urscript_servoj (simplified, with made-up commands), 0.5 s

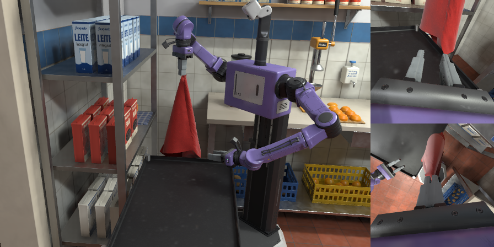R joints 134 26 74 78 81 130 6, 491 -110 1315, 0 0 -100, -3 -100 0, 2. L joints 64 63 78 105 14 -37 62, 459 96 956, 21 -96 -21, -98 -21 0, 33. Torso joints 831. Camera 1513 1101 1651, -61 -71 -35, -76 65 3
right: servoj([2.3396, 0.4488, 1.2998, 1.3653, 1.4104, 2.2606, 0.1131])
right: rq_move(250)
left: servoj([1.1240, 1.1048, 1.3678, 1.8335, 0.2382, -0.6476, 1.0898])
left: rq_move(165)
set_torso([0.831])

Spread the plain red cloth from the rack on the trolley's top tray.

right: servoj([2.2949, 0.2994, 1.2862, 1.1662, 1.4081, 2.2573, 0.0622])
right: rq_move(243)
left: servoj([1.1211, 1.0971, 1.3673, 1.8153, 0.2425, -0.6590, 1.0892])
